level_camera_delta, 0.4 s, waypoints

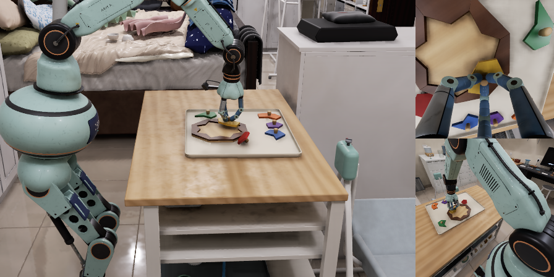R 79 615 1675, -5 99 14, 58 -8 81, 9, tips 0 -14 144, 10 5 146, -12 6 146. Base. Camera 661, 0 39 92, 100 -1 0

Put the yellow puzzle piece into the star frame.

R500502500500499499491t500508496i484494491m517493490 B500500500
